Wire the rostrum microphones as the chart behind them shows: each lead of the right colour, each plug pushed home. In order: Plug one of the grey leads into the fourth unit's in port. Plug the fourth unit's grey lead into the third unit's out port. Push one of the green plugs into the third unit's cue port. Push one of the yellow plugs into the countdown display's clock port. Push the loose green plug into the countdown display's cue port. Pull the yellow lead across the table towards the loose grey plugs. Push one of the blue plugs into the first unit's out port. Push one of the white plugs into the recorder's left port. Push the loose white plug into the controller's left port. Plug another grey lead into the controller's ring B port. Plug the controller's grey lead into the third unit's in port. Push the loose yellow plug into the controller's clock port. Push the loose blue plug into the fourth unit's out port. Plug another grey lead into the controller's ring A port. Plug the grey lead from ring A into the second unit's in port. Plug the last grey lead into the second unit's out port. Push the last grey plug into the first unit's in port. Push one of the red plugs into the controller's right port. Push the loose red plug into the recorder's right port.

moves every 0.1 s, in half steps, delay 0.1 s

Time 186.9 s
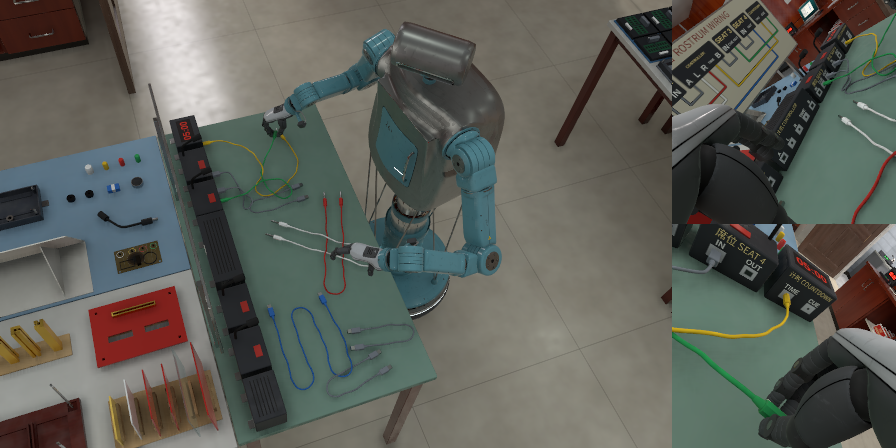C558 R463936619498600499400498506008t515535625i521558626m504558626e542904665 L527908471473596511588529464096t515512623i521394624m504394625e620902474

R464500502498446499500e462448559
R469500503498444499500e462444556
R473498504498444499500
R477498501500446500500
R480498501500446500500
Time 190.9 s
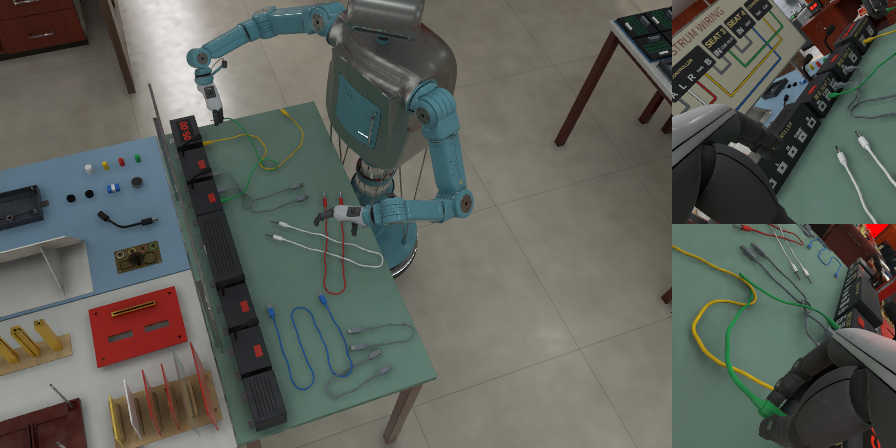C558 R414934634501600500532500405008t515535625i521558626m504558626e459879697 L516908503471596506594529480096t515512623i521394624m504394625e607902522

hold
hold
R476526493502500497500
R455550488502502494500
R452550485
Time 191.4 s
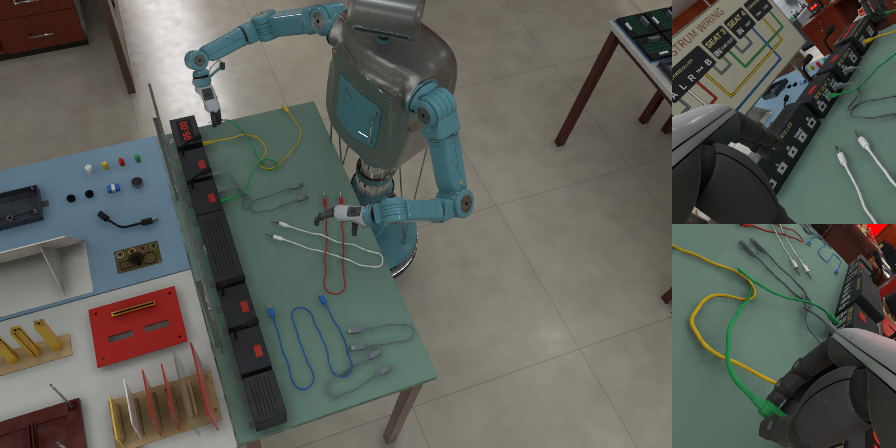C558 R409939633503600501532500405008t515535625i521558626m504558626e456882690 L516908503471596506594529480096t515512623i521394624m504394625e607902522

R463536490501500498500
R480518494
R494506498502500501500
hold
hold
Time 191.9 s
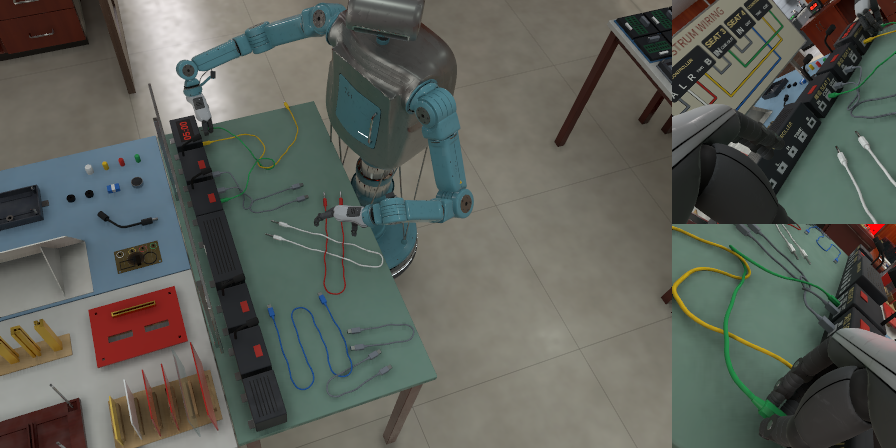C558 R405944631504600501532500405008t515535625i521558626m504558626e453884682 L516908503471596506594529480096t515512623i521394624m504394625e607902522

hold
hold
hold
hold
R501498498
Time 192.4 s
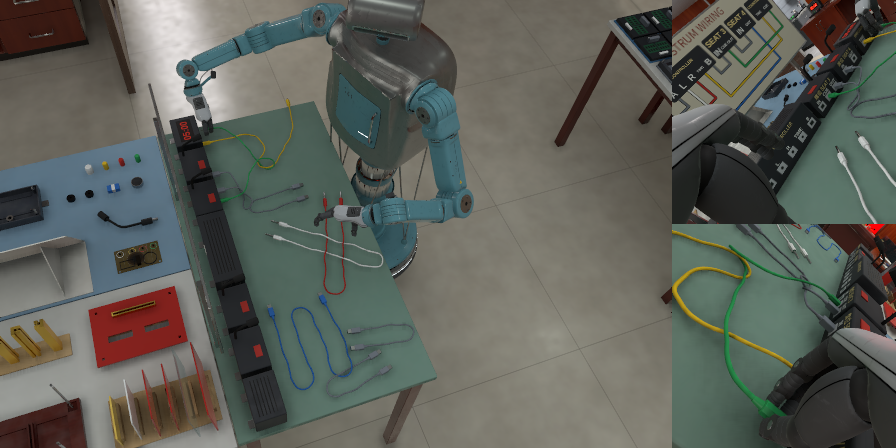C558 R405944631504600501532500405008t515535625i521558626m504558626e454884683 L516908503471596506594529480096t515512623i521394624m504394625e607902522

hold
R500500500
hold
R498502499
R497504498500496500500
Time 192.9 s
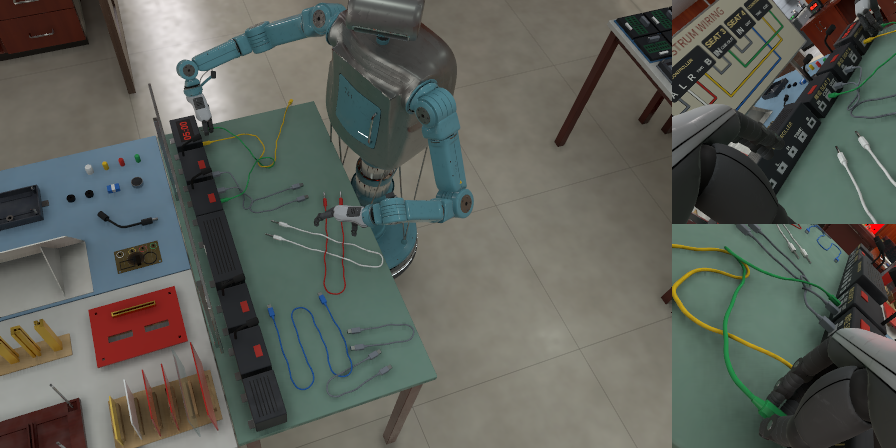C558 R405944631504600501532500405008t515535625i521558626m504558626e453884683 L516908503471596506594529480096t515512623i521394624m504394625e607902522

R497504498
R494502498
R492500497501498498500
R492500497502498494500
R492498497503500492500
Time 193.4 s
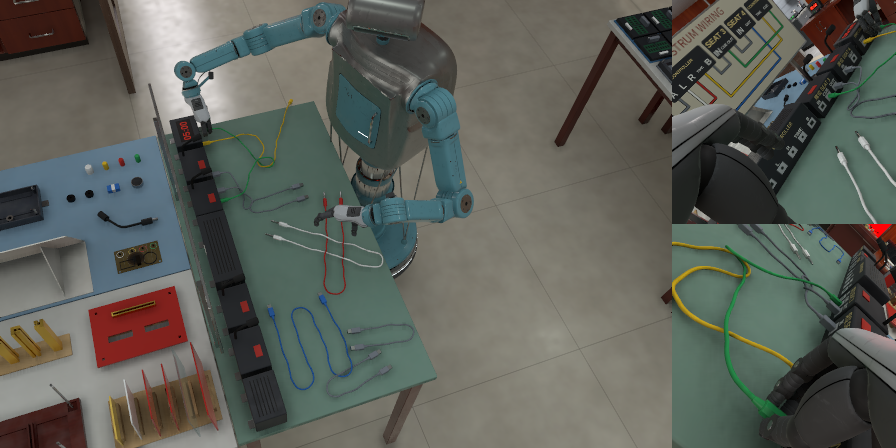C558 R403945630506600502534500406008t515535625i521558626m504558626e451883678 L516908503471596506594529480096t515512623i521394624m504394625e607902522

R492498497501500498500
R492500497499500504500
R492502497498500506500
R492500497498500506500
R494500498
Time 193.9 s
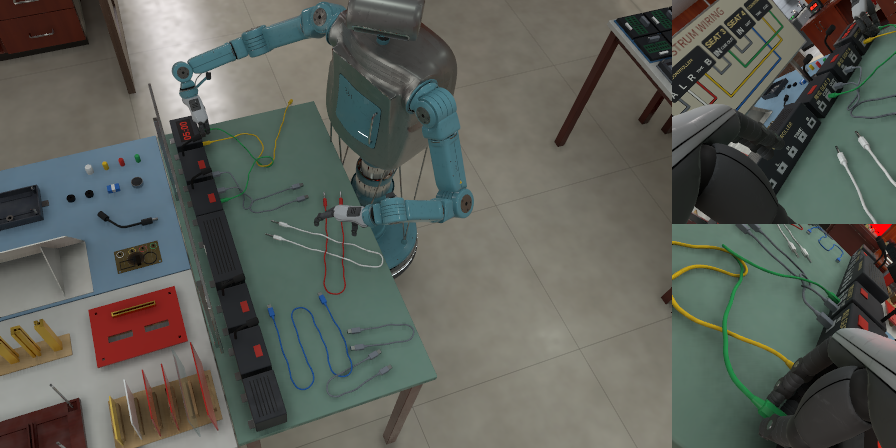C558 R401945630505600502534500406008t515535625i521558626m504558626e451883677 L516908503471596506593529480096t515512623i521394624m504394625e607902522

hold
R496500499499500502500
hold
hold
R500500500t501512496i499492497m500496498
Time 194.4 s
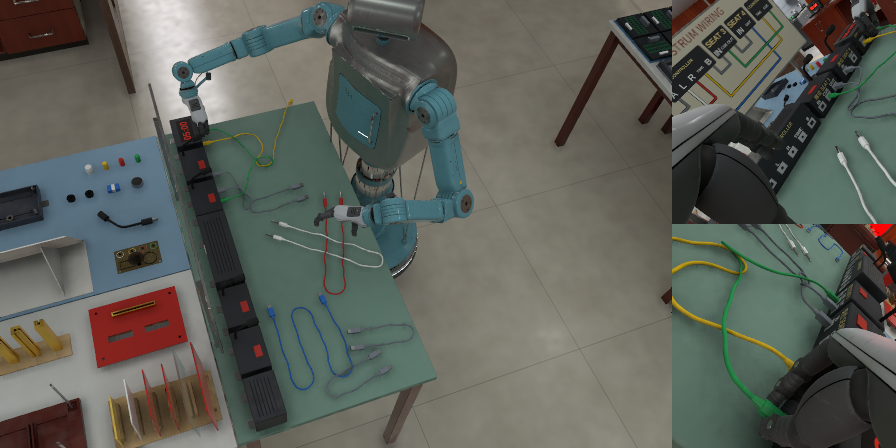C558 R401945630503600501534500406008t515535625i521558626m504558626e451883677 L516908503471596506593529480096t515512623i521394624m504394625e607902522

R503498499t500503499i500498499m500499499
Rt500499500i500501500m500501500
R502500501499500502500t500499500i500501500m500502500
R513502506495504514500t500498500i500502500m500502500
R522502510492506526500t500498500i500502500m500503500
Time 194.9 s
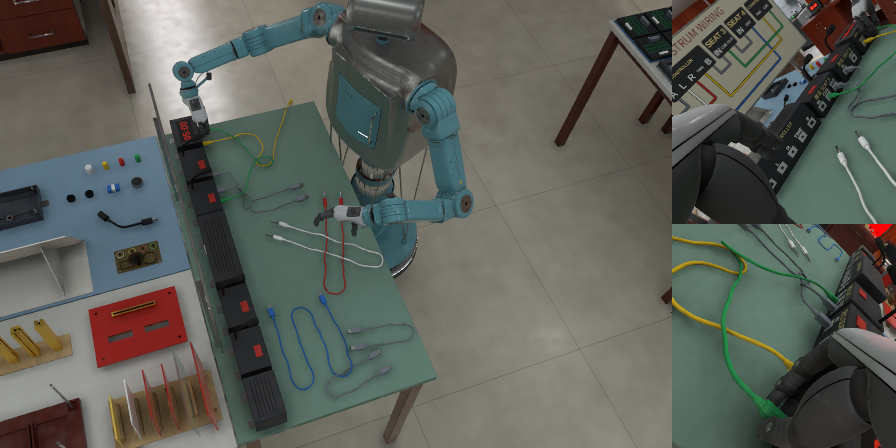C558 R402945630499600500533500406012t515533625i521560626m504560626e453884681 L515908503471596506594529480096t515512623i521394624m504394625e607902522

R519500508493504522500t500494500i500506500m500506500
Rt500495499i500506499
Rt500497499i500503499
Rm500500499
Ri500499500
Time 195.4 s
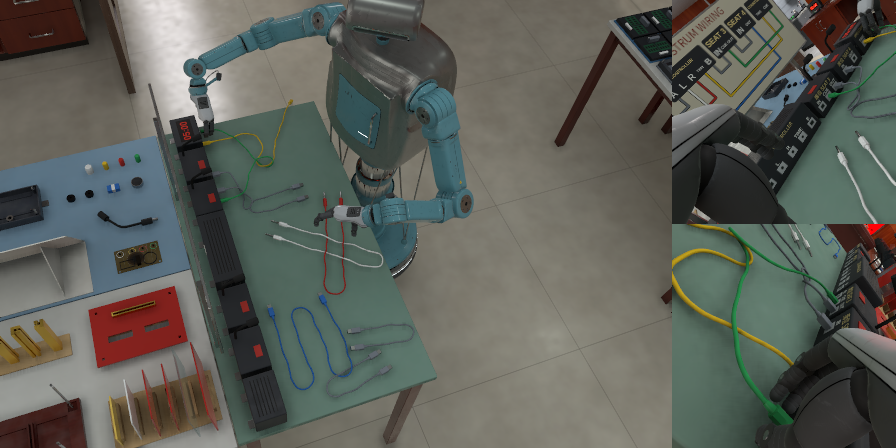C558 R404945631490599497531500405023t515528624i521566625m504566626e458885689 L516908503471596506594529480096t515512623i521394624m504394625e607902522

R503500499500504500500
R502500497500506500500t500501500m500499500
R502498497t500504500i500496500m500496500
R499498497500502500500
Ri500496500m500496500
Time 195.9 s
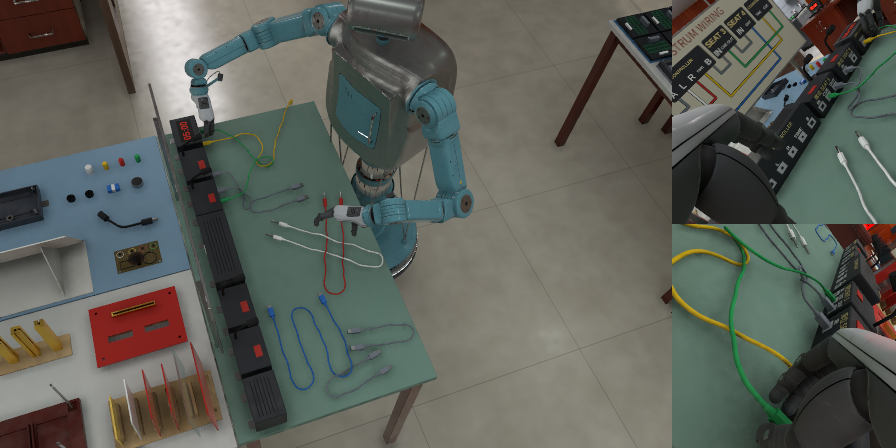C558 R404944630490599497528500404016t515531624i521563625m504562625e458885690 L516908503471596506594529480096t515512623i521394624m504394625e607902522

Rt500503500i500496500m500496500
Rt500503500i500496500m500496500
Rt500503500i500496500m500495500
Rt500499500i500495500m500501500
Rt500502499i500499499m500499499
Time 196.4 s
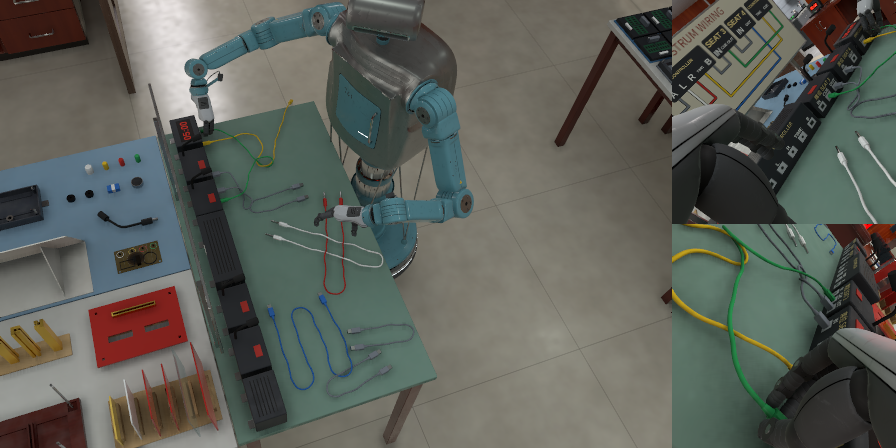C558 R404944630490599497528500404010t515533624i521558626m504559626e458885690 L516908503471596506594529480096t515512623i521394624m504394625e607902522

R498500503500498500500t501513496i500493497m500496498
R497498505500494500500t502520493i499490495m501493497
R489498502500494500500i499489496
R483498500t502518493i499487495m501491496
R477498499t502520492i499485494m500490496
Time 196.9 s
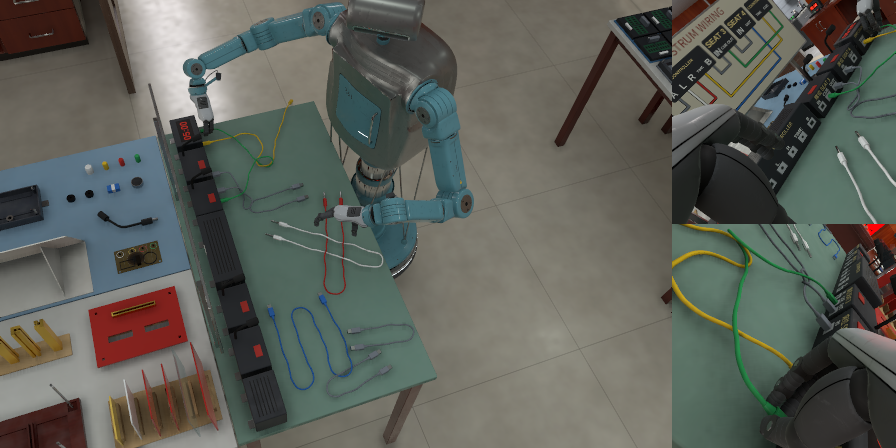C558 R403944630491600497532500405007t516537623i521558625m505559625e457885688 L516908503471596506593530480096t515512623i521394624m504394625e607902522

R472498498t502522491i499483493m500489495
R474496499
R481498499
Ri496484493
hold
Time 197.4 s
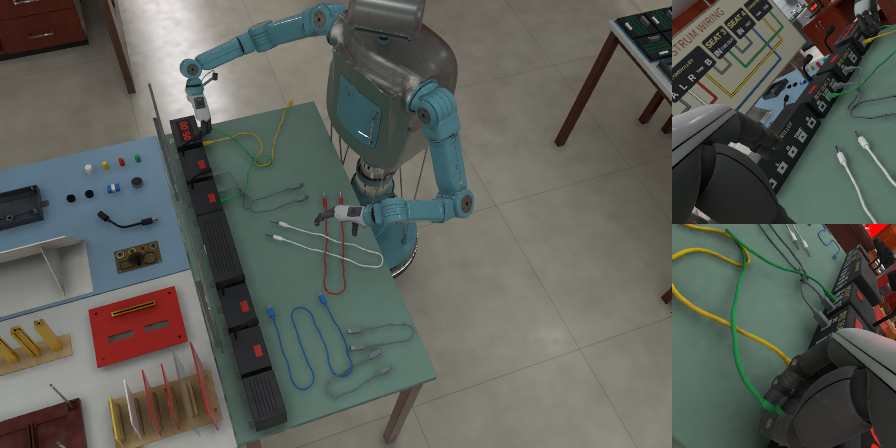C558 R401944630491600497532500405006t517537623i524557625m504559625e455885685 L516908503471596506593530480096t515512623i521394624m504394625e607902522

Rt501523490m500490495
hold
Rt501520492i499485494m500491496
R490498500499502502500t500508497i500494498m500496499
R500498500500500500500t500499500i500501500m501500500
R501500498m500501500
R501498498t500498500i499502500m500502500
